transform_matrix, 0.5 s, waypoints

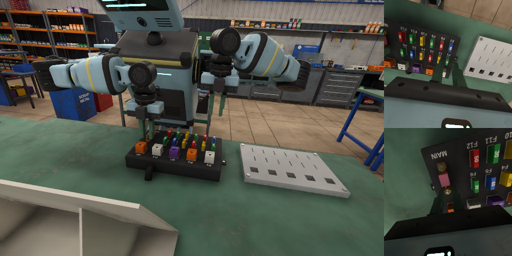R 402 63 73, 0 0 -100, 0 100 0, 19. L 360 291 171, 0 0 -100, 0 100 0, 21. Base. Camera 905 290 371, -89 -12 -44, -16 98 6
right matrix: -1.000 -0.004 0.001 0.402 -0.004 1.000 -0.002 0.063 -0.001 -0.002 -1.000 0.073; gripper: 0.019
left matrix: -1.000 0.003 -0.004 0.360 0.003 1.000 0.000 0.291 0.004 0.000 -1.000 0.171; gripper: 0.021
base: 0.000 0.000 0.000

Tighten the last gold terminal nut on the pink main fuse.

right matrix: -0.995 0.100 0.001 0.402 0.100 0.995 -0.003 0.062 -0.001 -0.003 -1.000 0.073; gripper: 0.009
left matrix: -1.000 0.003 -0.004 0.360 0.003 1.000 0.001 0.291 0.004 0.001 -1.000 0.171; gripper: 0.020
